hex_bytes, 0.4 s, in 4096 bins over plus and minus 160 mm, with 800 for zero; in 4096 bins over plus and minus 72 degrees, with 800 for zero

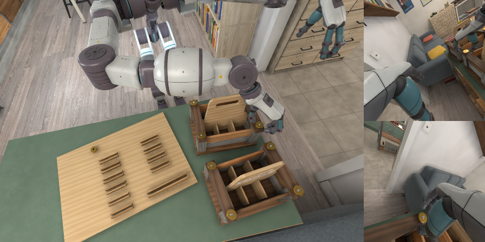R 259 605 327, 2 100 -4, 82 -4 -57, 40, tips 22 28 154, 33 88 154, 9 88 155. L 477 477 605, 1 100 0, -34 0 94, 119, tips 21 14 152, 30 -130 154, 6 -130 154. Camera 1523, -6 86 50, 100 7 0

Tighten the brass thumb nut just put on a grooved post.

80F80881D8038274BAA8E800800800800800800800800800801800800800800800000800800800800800800800800800
